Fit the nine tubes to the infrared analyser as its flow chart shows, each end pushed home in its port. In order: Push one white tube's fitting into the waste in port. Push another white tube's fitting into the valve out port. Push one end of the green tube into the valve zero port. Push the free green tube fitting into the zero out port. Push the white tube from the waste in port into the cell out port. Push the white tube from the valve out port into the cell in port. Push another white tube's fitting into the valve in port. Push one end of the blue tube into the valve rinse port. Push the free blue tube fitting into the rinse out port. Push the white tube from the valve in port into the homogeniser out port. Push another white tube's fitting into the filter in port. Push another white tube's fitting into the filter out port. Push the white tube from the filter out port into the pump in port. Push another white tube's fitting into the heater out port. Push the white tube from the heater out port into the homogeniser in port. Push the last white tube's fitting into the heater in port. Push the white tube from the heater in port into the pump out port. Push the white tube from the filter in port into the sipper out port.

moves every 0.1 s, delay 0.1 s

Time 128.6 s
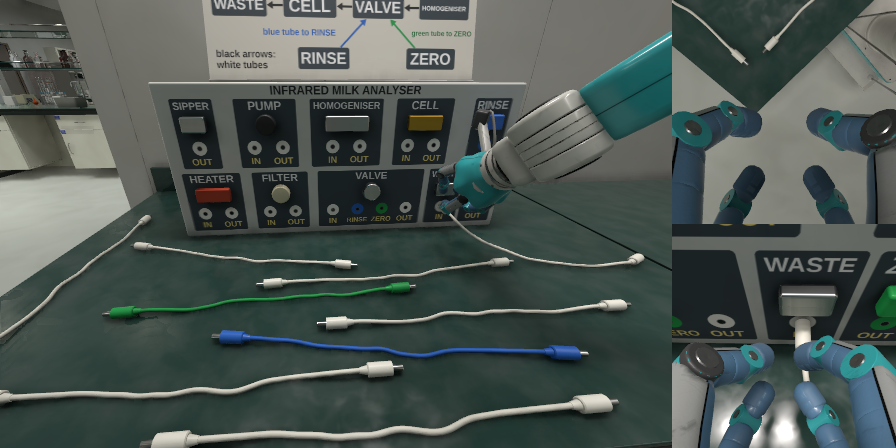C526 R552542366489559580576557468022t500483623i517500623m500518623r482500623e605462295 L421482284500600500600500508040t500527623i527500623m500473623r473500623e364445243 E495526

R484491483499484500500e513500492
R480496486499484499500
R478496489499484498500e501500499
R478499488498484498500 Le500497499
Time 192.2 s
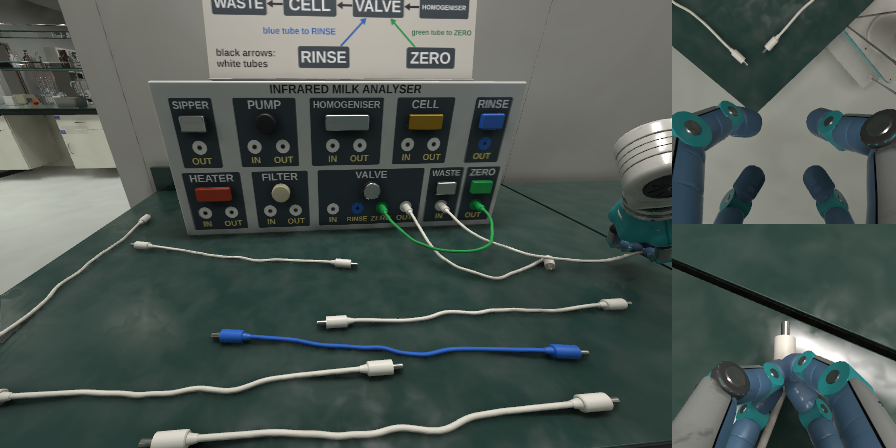C526 R623553346562570535493550414000t500497622i506500624m500510622r490500622e626473280 L421482284500600500600500508040t500527623i527500623m500473623r473500623e364444243 E495526

R481476500501497499500t500519486i469500474m500474480r526500481
R478476500500496499500i468500473m500473479r527500480
R476478499500496499500t500520485i468500472m500472478r528500479
R476480498501496499500i467500471m500471477r528500478
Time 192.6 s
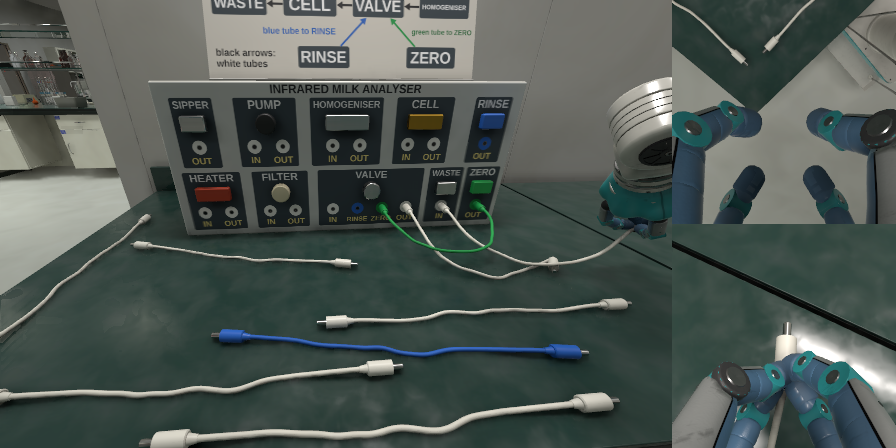C526 R615544346561569539498550414000t500498621i506500624m500511622r490500622e626470281 L421482284500600500600500508040t500527623i527500623m500473623r473500623e364444243 E495526

R476482498501496499500
R477482498500496499500e493490506
R476483497500496500500 Le500500500
R476484496500496500500 L500499499
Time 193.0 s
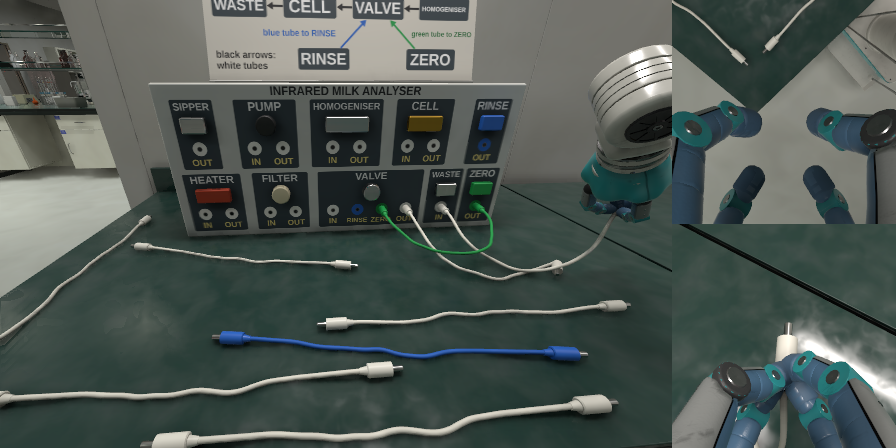C526 R604537346559568543504551414000t500498621i506500624m500511622r490500622e624468283 L421483284500600500600500508040t500527623i527500623m500473623r473500623e364445242 E495526

R475486494500495499500
R473484495501495499500e491492507
R473486494500496500500
R473486494500496500500
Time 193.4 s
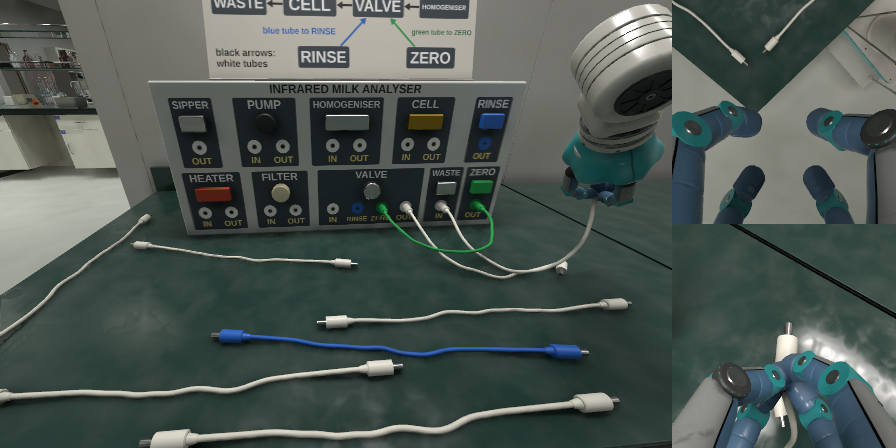C526 R593531344556567548510552415000t500498621i506500624m500511622r490500622e620464285 L421482284500600500600500508040t500527623i527500623m500473623r473500623e364444243 E495526

R474487494500496500500
R477490494500496500500
R482493495
R487495496501498500500
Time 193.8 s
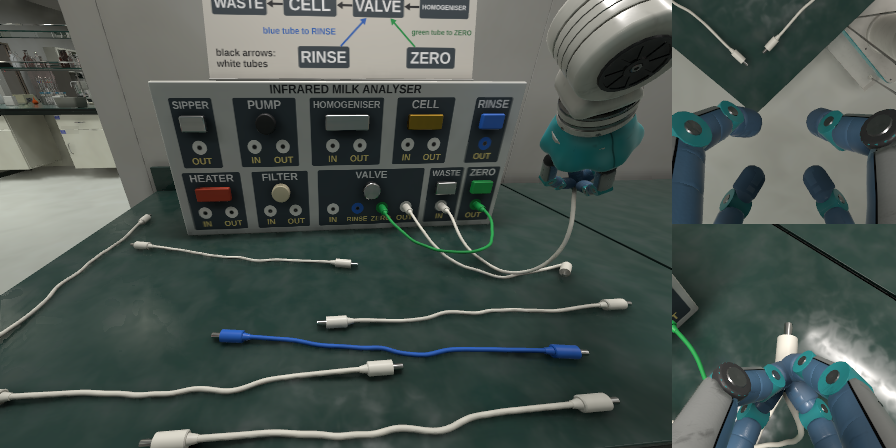C526 R581526341553568551515551416000t500498621i506500624m500511622r490500622e615463289 L421482284500600500600500508040t500527623i527500623m500473623r473500623e364444243 E495526

R492496498
hold
R500498499
hold
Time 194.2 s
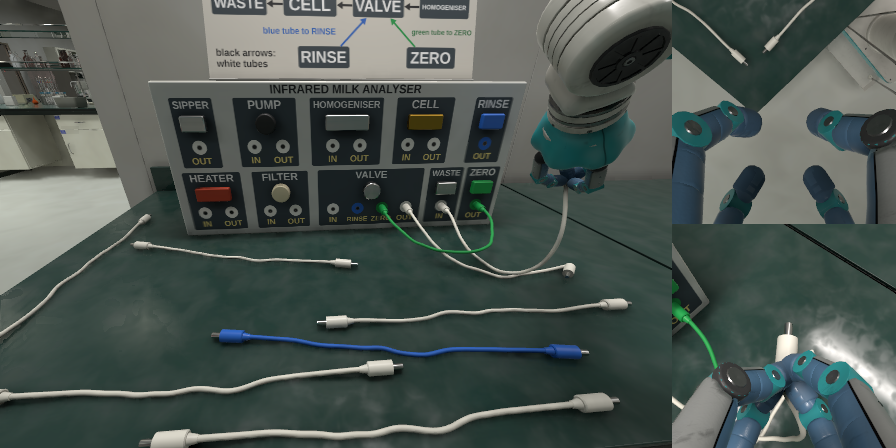C526 R579526341553567552516552416000t500498621i506500624m500511622r490500622e614463290 L421482284500600500600500508040t500527623i527500623m500473623r473500623e364444243 E495526

hold
hold
hold
hold
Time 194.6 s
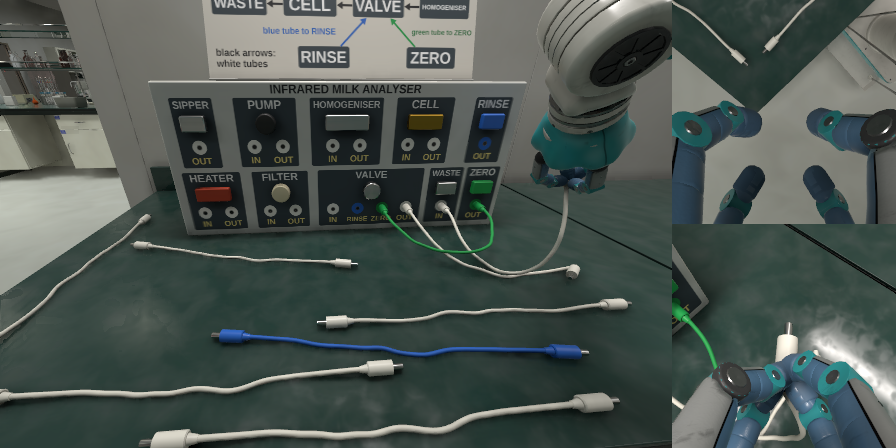C526 R579526341553567552516552416000t500498621i506500624m500511622r490500622e614463290 L421482284500600500600500508040t500527623i527500623m500473623r473500623e364444243 E495526

hold
hold
hold
hold
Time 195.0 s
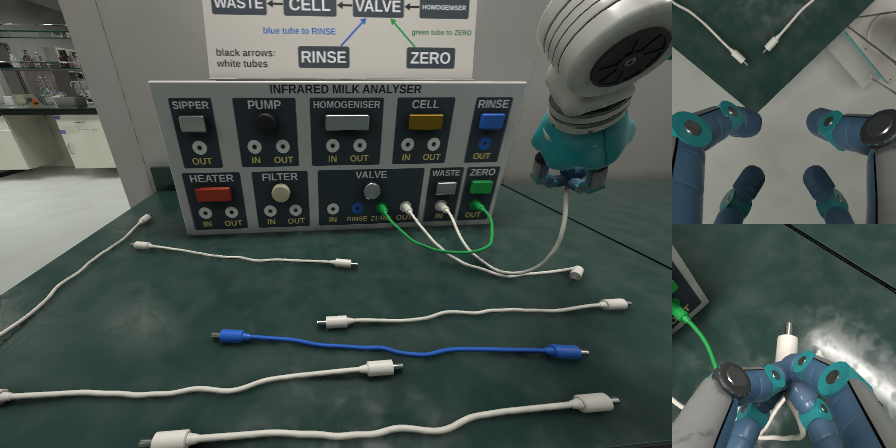C526 R579526341553567552516552416000t500498621i506500624m500511622r490500622e614463290 L421482284500600500600500508040t500527623i527500623m500473623r473500623e364444243 E495526

hold
hold
hold
hold
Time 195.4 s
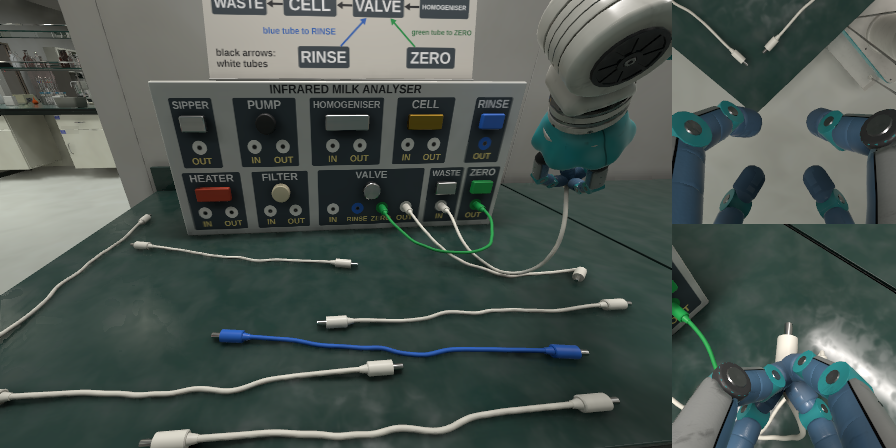C526 R579526341553567552516552416000t500498621i506500624m500511622r490500622e614463290 L421482284500600500600500508040t500527623i527500623m500473623r473500623e364444243 E495526

hold
hold
hold
hold
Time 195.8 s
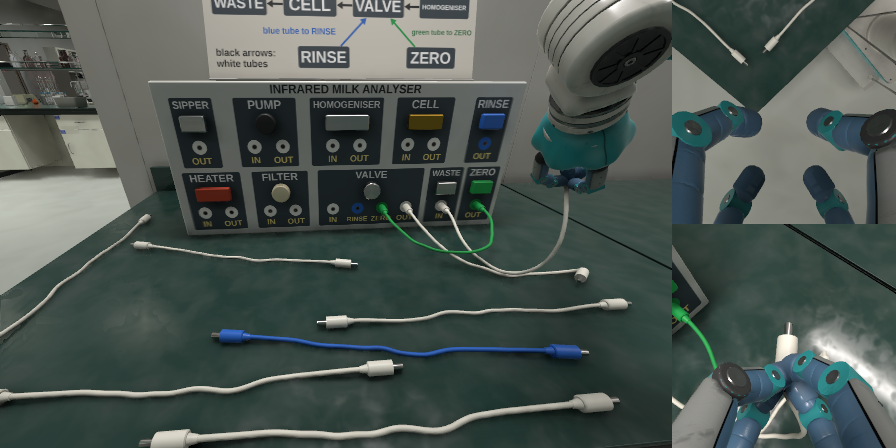C526 R579526341553567552516552416000t500498621i506500624m500511622r490500622e614463290 L421482284500600500600500508040t500527623i527500623m500473623r473500623e364444243 E495526

hold
hold
hold
hold
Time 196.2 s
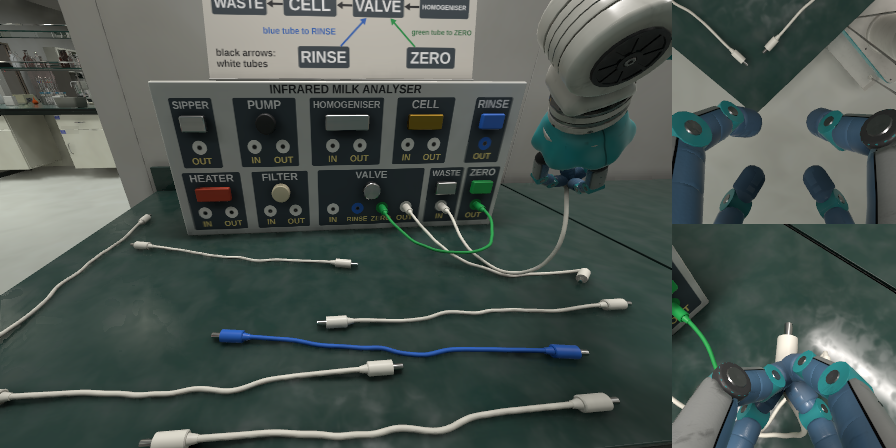C526 R579526341553567552516552416000t500498621i506500624m500511622r490500622e614463290 L421482284500600500600500508040t500527623i527500623m500473623r473500623e364444243 E495526

hold
hold
hold
hold
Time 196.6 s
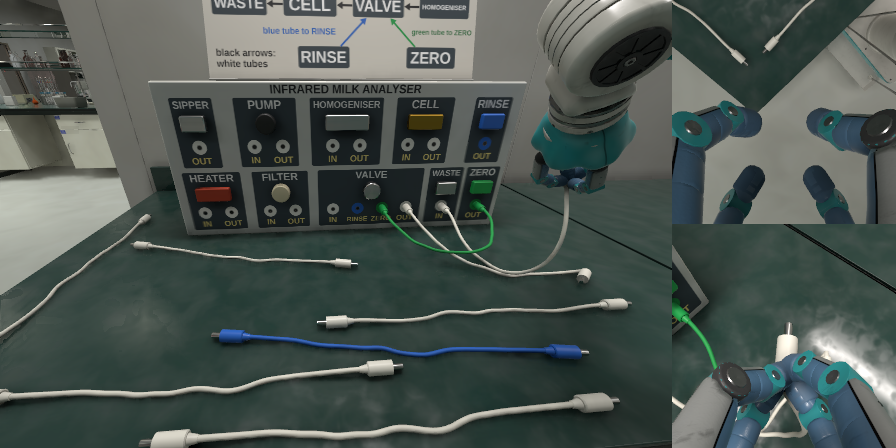C526 R579526341553567552516552416000t500498621i506500624m500511622r490500622e614463290 L421482284500600500600500508040t500527623i527500623m500473623r473500623e364444243 E495526

hold
hold
hold
hold
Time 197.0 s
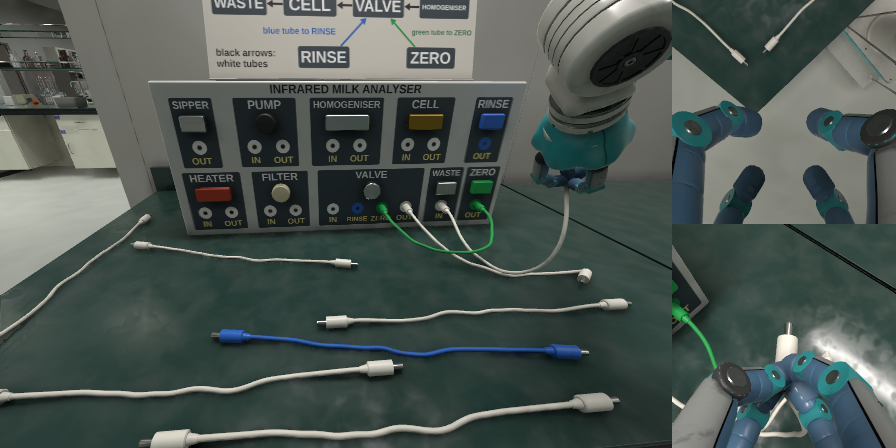C526 R579526341553567552516552416000t500498621i506500624m500511622r490500622e614463290 L421482284500600500600500508040t500527623i527500623m500473623r473500623e364444243 E495526

hold
hold
hold
hold
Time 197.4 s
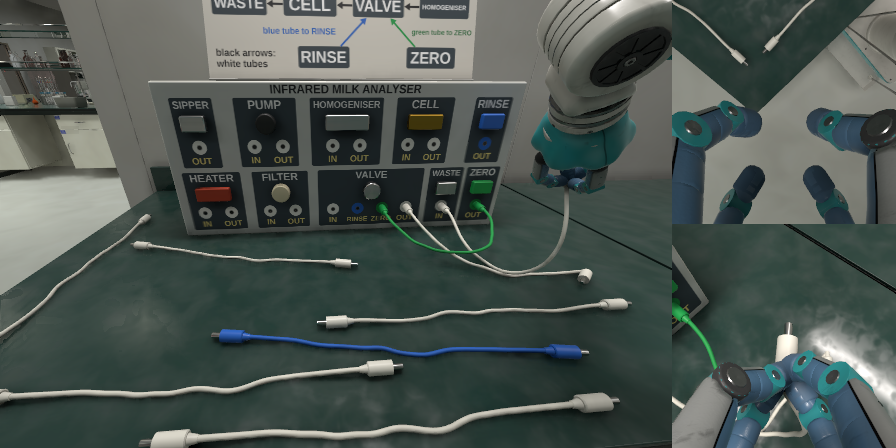C526 R579526341553567552516552416000t500498621i506500624m500511622r490500622e614463290 L421482284500600500600500508040t500527623i527500623m500473623r473500623e364444243 E495526

hold
hold
hold
hold
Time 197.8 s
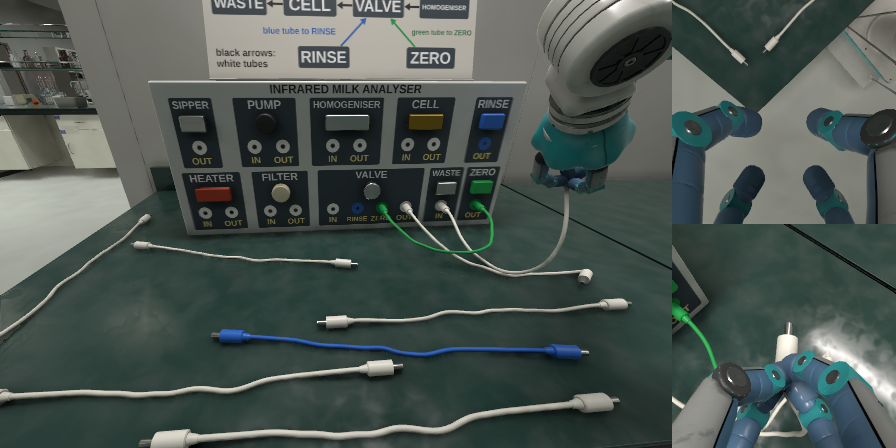C526 R579526341553567552516552416000t500498621i506500624m500511622r490500622e614463290 L421482284500600500600500508040t500527623i527500623m500473623r473500623e364444243 E495526

hold
hold
hold
hold
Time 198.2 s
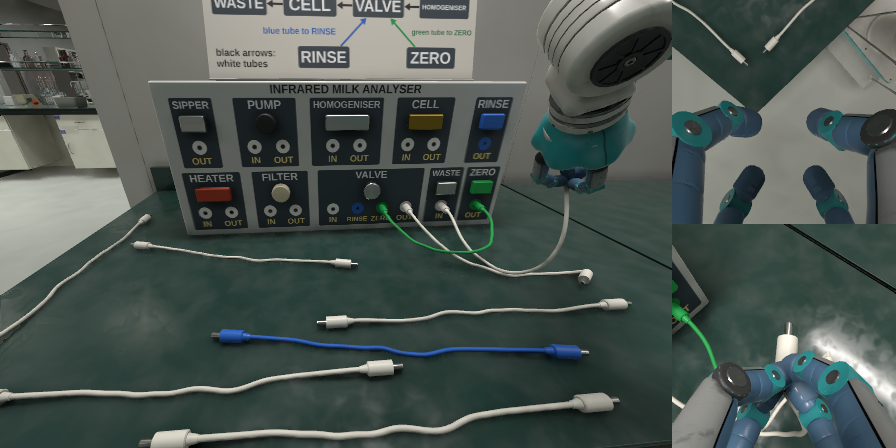C526 R579526341553567552516552416000t500498621i506500624m500511622r490500622e614463290 L421482284500600500600500508040t500527623i527500623m500473623r473500623e364444243 E495526

R495497501500497499500
R490496503500493499500
R485495504501489500500
R482494505501486500500
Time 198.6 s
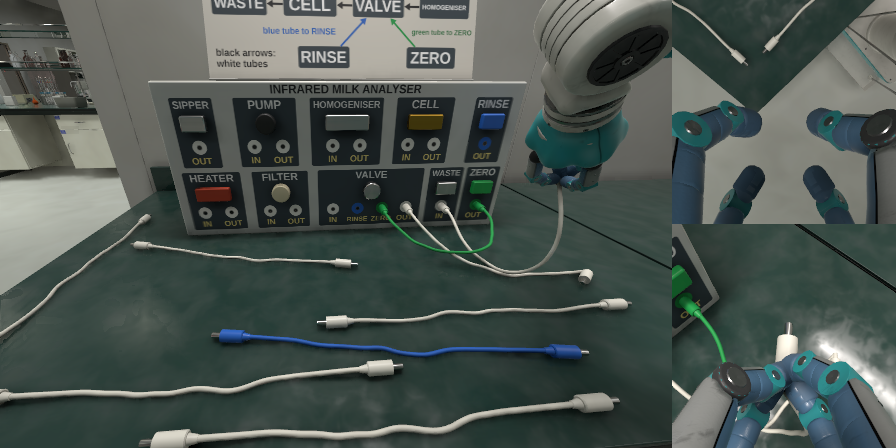C526 R575525342548567557525552418000t500498621i506500624m500511622r490500622e613462290 L421482284500600500600500508040t500527623i527500623m500473623r473500623e364444243 E495526

R480494507501484500500e497494501
R480494510502484500500
R481494511502485499500
R482496512501485499500
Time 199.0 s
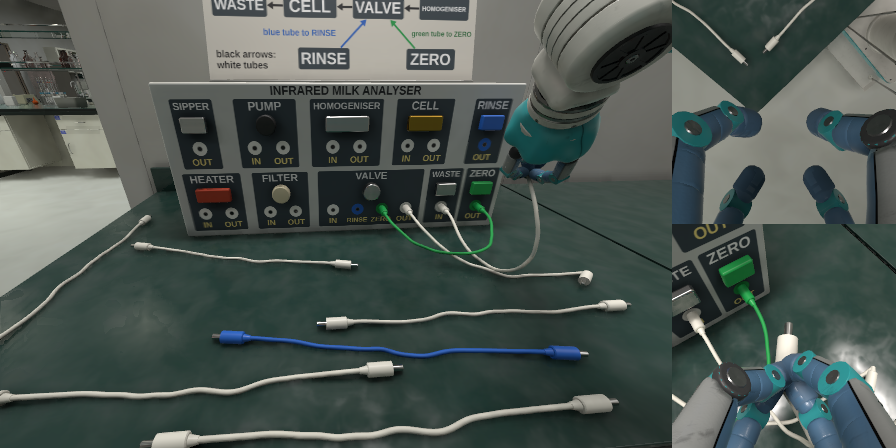C526 R567524346535565567541553426000t500498621i506500624m500510622r490500622e613461291 L421482284500600500600500508040t500527623i527500623m500473623r473500623e364444243 E495526

R483495514501485500500
R484493515501485500500
R485493514501485500500
R485495515502484500500
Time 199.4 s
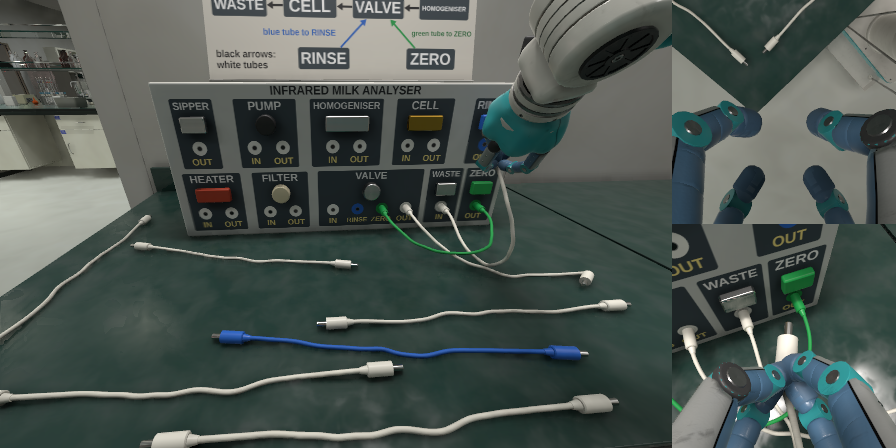C526 R559522354518564575559554440000t500498621i506500624m500510622r490500622e612460291 L421482284500600500600500508040t500527623i527500623m500473623r473500623e364445243 E495526

R486496517502485500500
R488497518501486500500
R488497519501486500500e497498501
R488498519501487500500
